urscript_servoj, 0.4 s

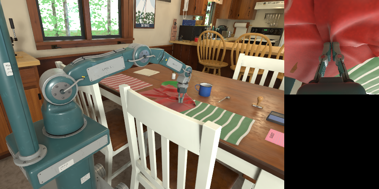R joints 105 70 46 0 64 -41, -158 -670 776, 0 0 -100, -90 -44 0, 2. Base. Camera -585 248 1232, 58 -71 -39, -77 -64 3
servoj([1.8297, 1.2178, 0.8027, -0.0032, 1.1193, -0.7084])
rq_move(248)
set_base([0.000, 0.000, 0.0000])

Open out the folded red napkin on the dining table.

servoj([1.8302, 1.1957, 0.8055, -0.0030, 1.1396, -0.6916])
rq_move(239)
